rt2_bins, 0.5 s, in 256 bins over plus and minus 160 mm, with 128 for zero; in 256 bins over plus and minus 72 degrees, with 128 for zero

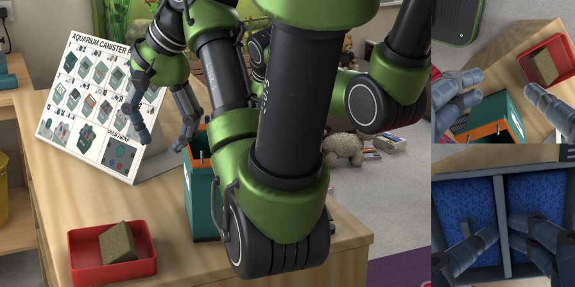R 528 -482 97, -3 5 -100, -62 78 6, 8, tips 0 -12 145, 12 13 146, -12 12 147. L 432 -1 291, 0 0 -100, 98 21 0, 40, tips 0 30 146, 12 -28 146, -12 -28 147. Base. Camera -134 695 672, 51 -76 -40, -83 -55 -2

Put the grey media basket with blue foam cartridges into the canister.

0 128 128 130 128 128 128 255 128 143 119 128 116 123 128 117 122 128 128 128 128 128 128 173 128 128 128 128 128 128 128 128 128 128 128 128
